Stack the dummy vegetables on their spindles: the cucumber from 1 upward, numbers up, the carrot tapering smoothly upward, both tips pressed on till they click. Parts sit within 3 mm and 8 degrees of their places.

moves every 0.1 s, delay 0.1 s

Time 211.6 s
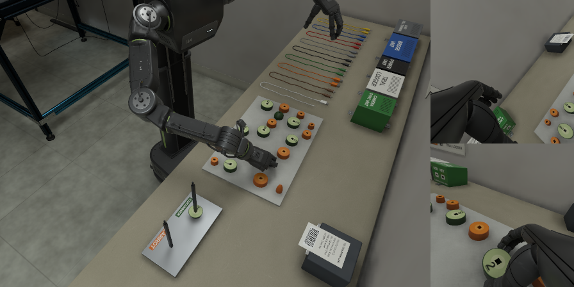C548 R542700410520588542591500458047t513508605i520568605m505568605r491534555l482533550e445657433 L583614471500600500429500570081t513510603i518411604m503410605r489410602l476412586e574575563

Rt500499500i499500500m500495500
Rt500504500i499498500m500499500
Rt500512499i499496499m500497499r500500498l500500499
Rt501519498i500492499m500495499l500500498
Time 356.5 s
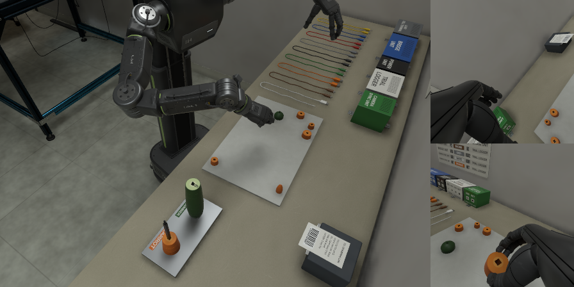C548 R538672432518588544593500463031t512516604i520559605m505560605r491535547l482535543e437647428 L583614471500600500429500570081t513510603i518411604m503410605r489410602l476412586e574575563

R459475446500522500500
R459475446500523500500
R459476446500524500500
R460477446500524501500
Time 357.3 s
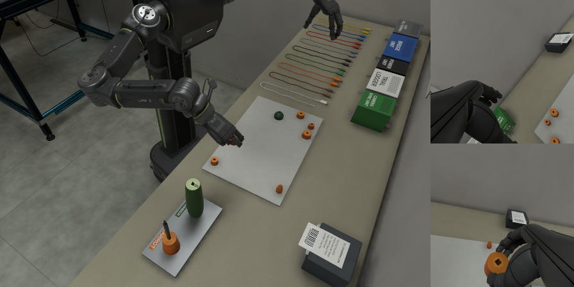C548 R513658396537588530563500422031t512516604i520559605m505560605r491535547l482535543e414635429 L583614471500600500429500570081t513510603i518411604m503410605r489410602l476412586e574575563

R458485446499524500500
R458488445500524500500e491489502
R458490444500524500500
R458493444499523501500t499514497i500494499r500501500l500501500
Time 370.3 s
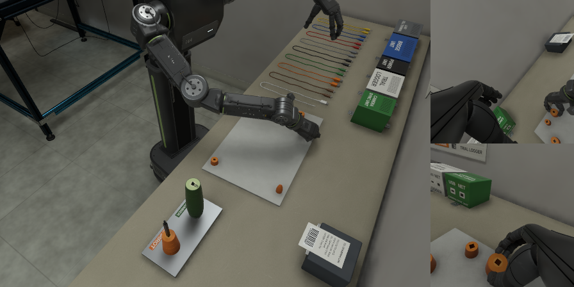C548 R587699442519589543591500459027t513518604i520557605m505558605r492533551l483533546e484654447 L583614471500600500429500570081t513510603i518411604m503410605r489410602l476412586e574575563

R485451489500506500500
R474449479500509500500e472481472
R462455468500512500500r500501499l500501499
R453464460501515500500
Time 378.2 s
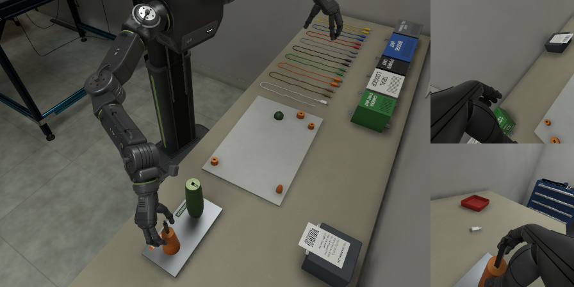C548 R469677334543589485469500405046t513510604i520568605m505569605r491534554l482533548e418638429 L583614470500600500429500570081t513510603i518411604m503410605r489410602l476412586e574575563

R500438502l500500501
R502434505e502478496
R513443517500497500500l501500501e498481498
R526458532500494499500
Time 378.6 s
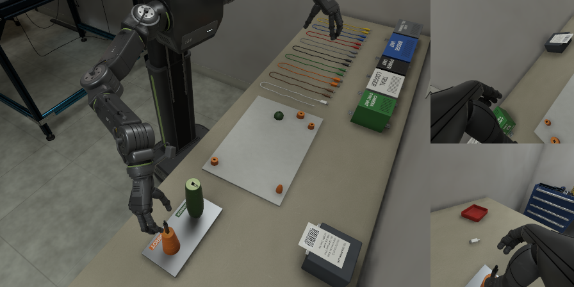C548 R469659335543589485469500405046t513510604i520568605m505569605r491534556l481533549e418633428 L583614471500600500429500570081t513510603i518411604m503410605r489410602l476412586e574575563

R536476545500492498500
R543488552500489498500
R546495556499487497500
R548498558499485496500
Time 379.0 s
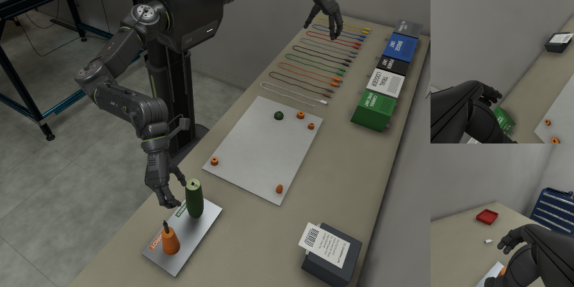C548 R481651348545588489477499403046t513510604i520568605m505569605r491534556l482533550e414630429 L583614471500600500429500570081t513510603i518411604m503410605r489410602l476412586e574575563

R548500559499484496500
R548501559499483495500
R549502559499482495500e502505500
R549504559499482496500e507504498
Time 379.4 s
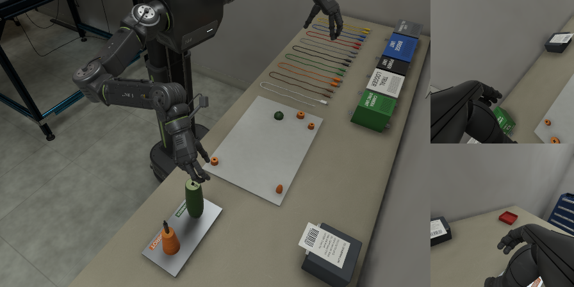C548 R496651366550586495494498400046t513510604i520568605m505569605r491534556l482533550e412631430 L583614471500600500429500570081t513510603i518411604m503410605r489410602l476412586e574575563

R549505558499482497500
R549507558499482497500
R549509558500482498500
R549510558500482499500
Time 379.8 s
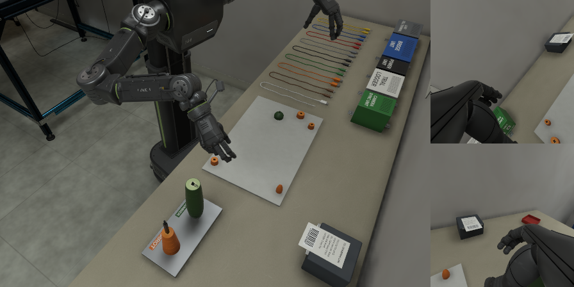C548 R512652384553585503513496401046t513510604i520568605m505569605r491534556l482533550e414633429 L583614471500600500429500570081t513510603i518411604m503410605r489410602l476412586e574575563

R548511558499482500500
R548513557499483500500
R548515557499483501500e535513496
R548517556499484501500
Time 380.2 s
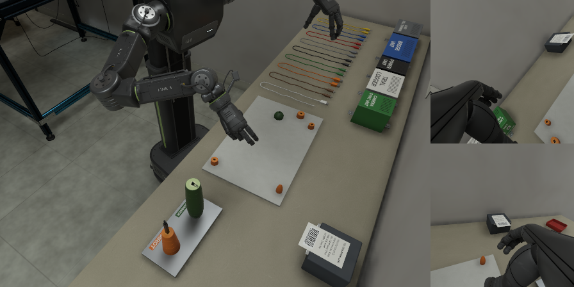C548 R528656402552585513531495405046t513510604i520568605m505569605r491534556l482533550e423638427 L583614471500600500429500570081t513510603i518411604m503410605r489410602l476412586e574575563

R547517556499484502500
R547518555500485502500
R547519556500485502500
R547519555500485502500
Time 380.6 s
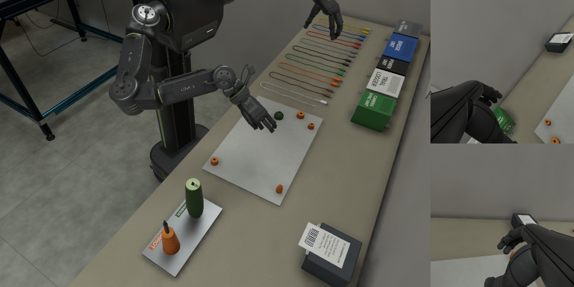C548 R543662419547586521547495412046t513510604i520568605m505569605r491534556l482533550e435642427 L583614471500600500429500570081t513510603i518411604m503410605r489410602l476412586e574576563

R546519556500485502500
R546519555500486502500e550510511
R546519555500487502500
R547519555500487502500
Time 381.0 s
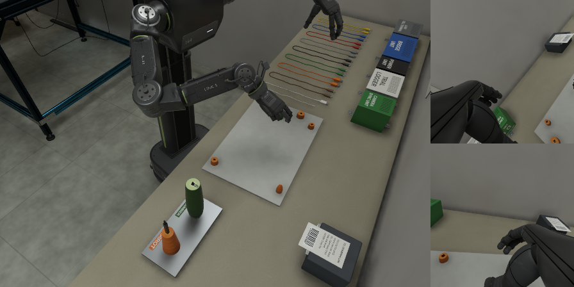C548 R558669436540587528561497421046t513510604i520568605m505569605r491534556l482533550e451647429 L583614471500600500429500570081t513510603i518411604m503410605r489410602l476412586e574575563

R547519556500487502500
R547520555500488502500
R546521555500489502500
R544524552500489501500e547507530
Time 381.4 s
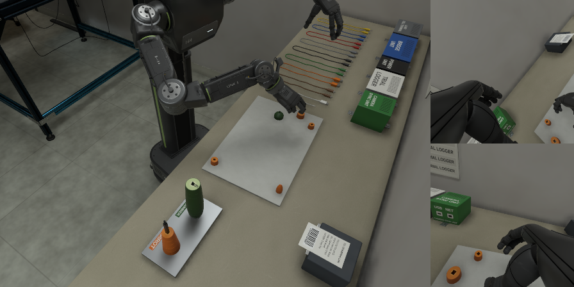C548 R574676454533588533571499430046t513510604i520568605m505569605r491534556l482533550e467650435 L583614471500600500429500570081t513510603i518411604m503410605r489410602l476412586e574575563

R536532544500490500500e537509528
R527539533500492500500
R516539520
R508534511500497499500
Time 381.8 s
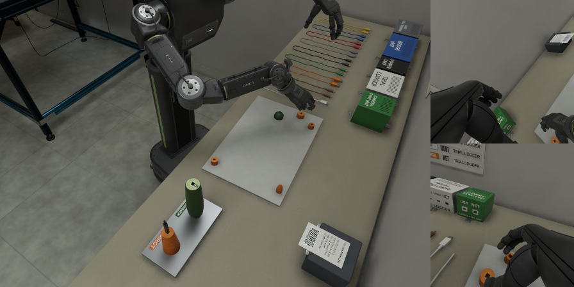C548 R585686468528588537579501438046t513510604i520568605m505569605r491534556l482533550e480653444 L583614471500600500429500570081t513510603i518411604m503410605r489410602l476412586e574575563

R502522504
R499512501
hold
hold
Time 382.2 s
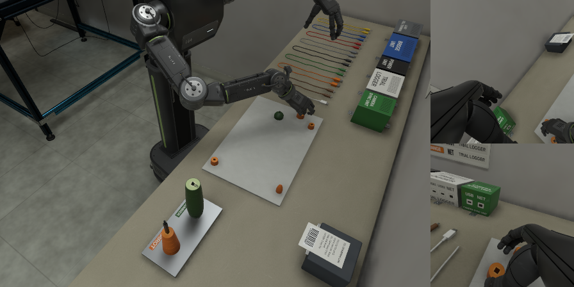C548 R587693469528588538580500440046t513510604i520568605m505569605r491534556l482533550e482657448 L583614471500600500429500570081t513510603i518411604m503410605r489410602l476412586e574575563

hold
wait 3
R498499499
hold
R498499499
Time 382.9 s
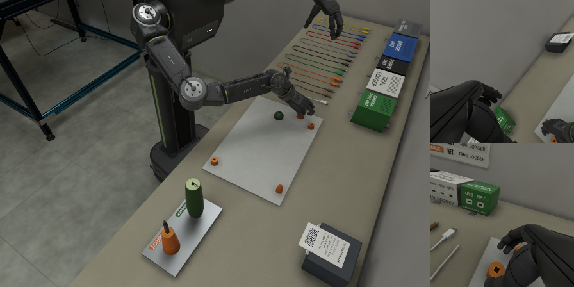C548 R587694469529588537580500440046t513510604i520568605m505569605r491534556l482533550e482657448 L583614471500600500429500570081t513510603i518411604m503410605r489410602l476412586e574575563

hold
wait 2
R499508500t500505500i499495500m500495500
R499516500
R499519500t500505500i500495500m500495500
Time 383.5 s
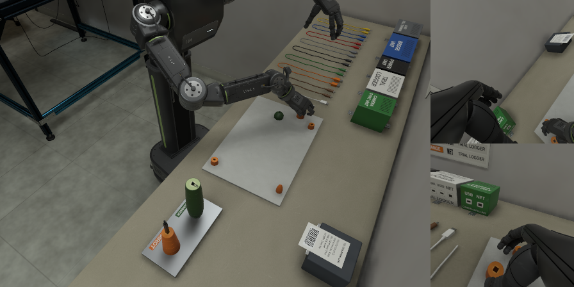C548 R586694469529588537580500440044t513511604i520567605m505568605r491534556l482533550e481657448 L583614471500600500429500570081t513510603i518411604m503410605r489410602l476412586e574575563

R498516501t500504500i500495500m500495500
R498510501t500504500i500495500m500495500
Rt499504500i500495500m500495500
Rt499504500i500495500m500495500
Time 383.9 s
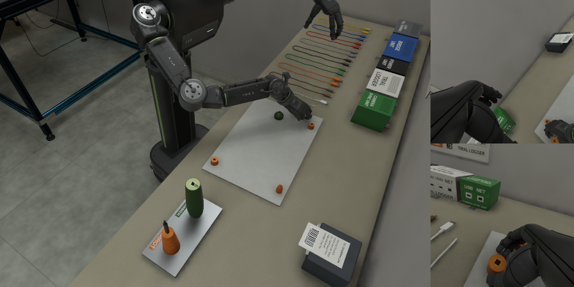C548 R586700469528588538580500440032t513517605i520560605m505561605r491534556l482533550e481660449 L583614471500600500429500570081t513510603i518411604m503410605r489410602l476412586e574575563

R499500500t500504500i500495500m500495500
Rt500499500i500495500m500495500
Rt500505499i500498499m500498499r500500499
Rt501511497i499497498m500497498r500500497l500500499
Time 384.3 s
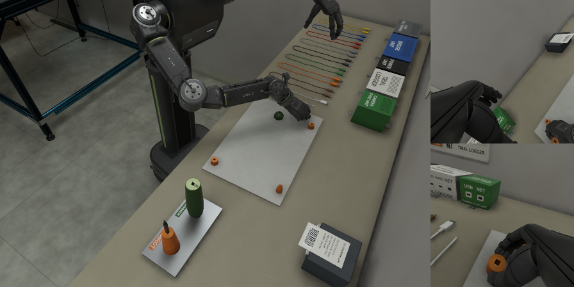C548 R586700469529588537580500440026t513517605i520555606m505556606r491534556l482533550e481660449 L583614471500600500429500570081t513510603i518411604m503410605r489410602l476412586e574575563

Rt501517496i499496498m500496498l500500498
Rt501515497i499495499
Ri499493499m500494498r500500498l501500498
Rt500512497r500500498l501500498
Rr500500498
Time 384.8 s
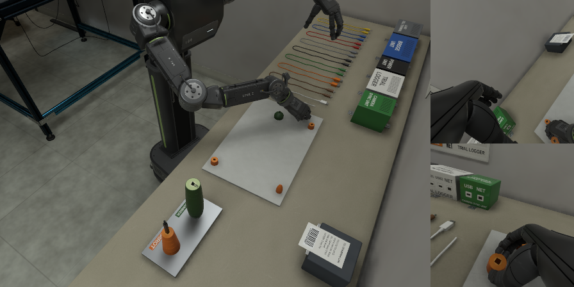C548 R586700469529588537580500440024t513521604i520557605m505557605r491534553l482533548e481660449 L583614471500600500429500570081t513510603i518411604m503410605r489410602l476412586e574575563

hold
R499498501t501513497r500500498l500500498
R499494501
R499486501
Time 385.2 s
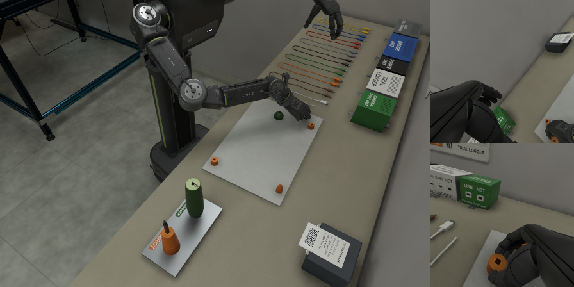C548 R586700469529588537580500440024t512520604i520556605m505557605r492534551l482533546e481660449 L583614471500600500429500570081t513510603i518411604m503410605r489410602l476412586e574575563

R498474499500501500500r500501498l500501498e502487492
R496462496500502500500
R487453487500504500500
R478450477500506500500
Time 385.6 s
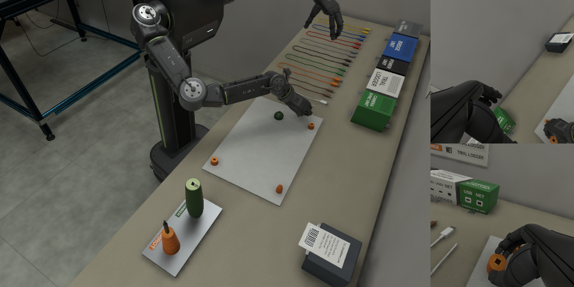C548 R586694468529588537579500439024t512520604i520556605m505557605r492534548l482534543e481657447 L583614471500600500429500570081t513510603i518411604m503410605r489410602l476412586e574575563

R467456466500508499500
R460465457500510499500r500501499l500501500
R455472451500511498500e455489472
R452477448500512498500
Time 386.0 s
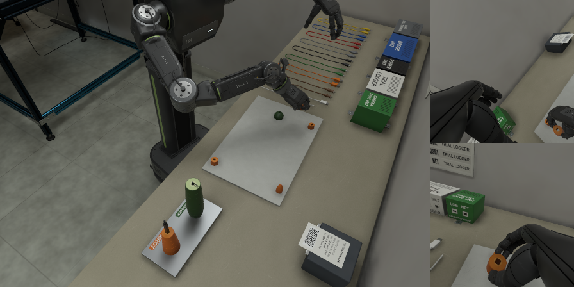C548 R578679459533588534574499433024t512520604i520556605m505557605r492535548l482535543e473652439 L583614471500600500429500570081t513510603i518411604m503410605r489410602l476412586e574575563

R451478447500512498500
R451479447500513497500
R452479447500513497500
R452479447500514497500e450487486
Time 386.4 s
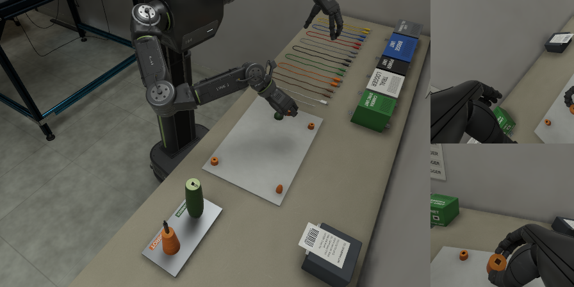C548 R563672442539587530564497423024t512520604i520556605m505557605r492535547l482535543e457649432 L583614471500600500429500570081t513510603i518411604m503410605r489410602l476412586e574575563

R452479447500514497500
R452479447500515497500
R452479448500515497500
R452479448500515497500
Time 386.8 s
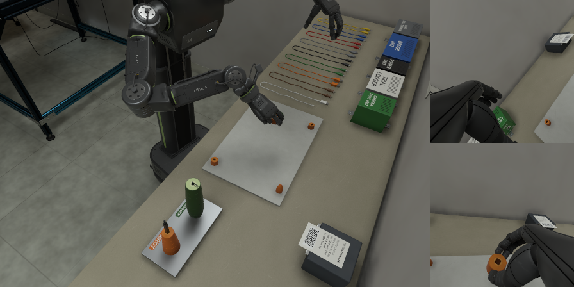C548 R548666425547585523551495414024t512520604i520556605m505557605r492535547l482535543e441645428 L583614471500600500429500570081t513510603i518411604m503410605r489410602l476412586e574575563

R452480448501516497500
R452480448501516497500e461481500
R452481448501517498500
R452483448501517498500
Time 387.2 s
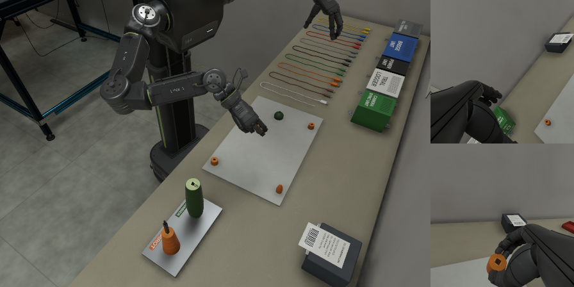C548 R533659408553583515536494407024t512520604i520556605m505557605r492535547l482535543e427641427 L583614471500600500429500570081t513510603i518411604m503410605r489410602l476412586e574575563

R452485448502517499500
R452487447502517499500
R452489447502517500500
R452490447502518501500
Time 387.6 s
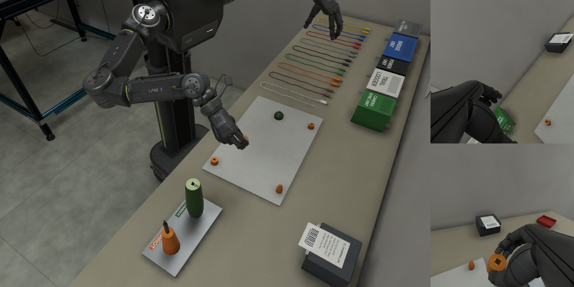C548 R518655391557582507518496402024t512520604i520556605m505557605r492535547l482535543e416636429 L583614471500600500429500570081t513510603i518411604m503410605r489410602l476412586e574576563

R452492447502519502500
R452494447502519503500
R452496447502519505500
R452498447502519505500e501494499
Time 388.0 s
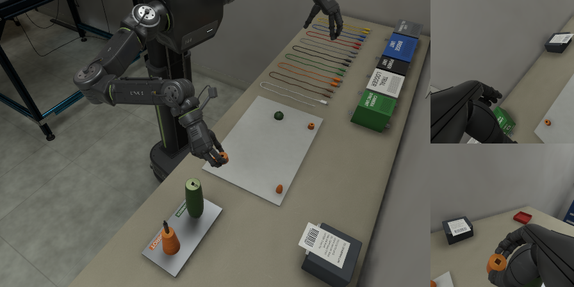C548 R503652373556583498498499400024t512520604i520556605m505557605r492535547l482535543e411633430 L583614471500600500429500570081t513510603i518411604m503410605r489410602l476412586e574576563

R452499447501519506500e506495497
R452500447501518506500e509495496
R453500447501517505500
R454501448501516504500
